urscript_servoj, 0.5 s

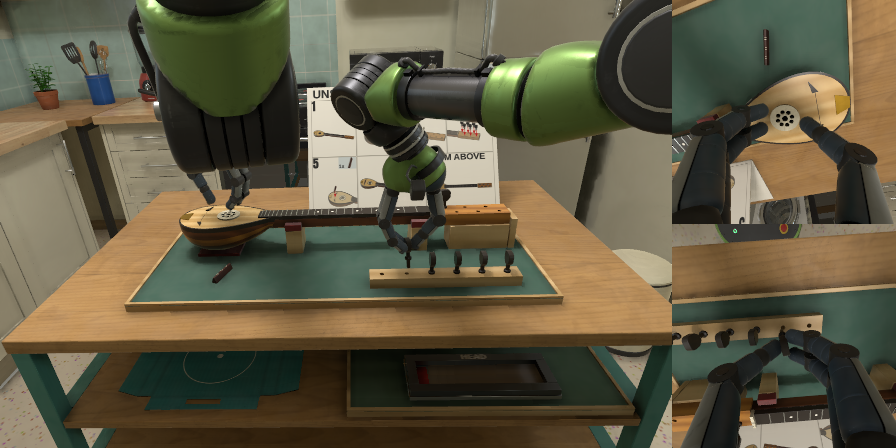R joints -43 27 60 -30 -110 -54, 487 88 970, 0 4 -100, -4 100 4, 3, tips 0 -10 144, 12 10 146, -12 11 146. L joints 14 20 77 -33 -74 -122, 598 411 1005, 0 0 -100, 35 94 0, 34, tips 0 26 145, 12 -25 146, -12 -25 147. Torso joints 829. Base. Camera -102 162 1289, 90 6 -44, 4 -100 -5
servoj([-0.7441, 0.4738, 1.0398, -0.5218, -1.9248, -0.9423]) # right
rq_move(248) # right
set_thumb([0.000, -0.010, 0.144]) # right
set_index([0.012, 0.010, 0.146]) # right
set_middle([-0.012, 0.011, 0.146]) # right
servoj([0.2445, 0.3421, 1.3393, -0.5827, -1.2868, -2.1237]) # left
rq_move(186) # left
set_thumb([0.000, 0.026, 0.145]) # left
set_index([0.012, -0.025, 0.146]) # left
set_middle([-0.012, -0.025, 0.147]) # left
set_torso([0.829])
set_base([0.000, 0.000, 0.0000])

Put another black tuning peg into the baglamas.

servoj([-0.7066, 0.4578, 1.1313, -0.6242, -1.8156, -1.2700]) # right
rq_move(255) # right
set_thumb([0.000, -0.005, 0.142]) # right
set_index([0.012, 0.005, 0.144]) # right
set_middle([-0.012, 0.006, 0.144]) # right
rq_move(187) # left
set_base([0.000, 0.000, -0.0002])
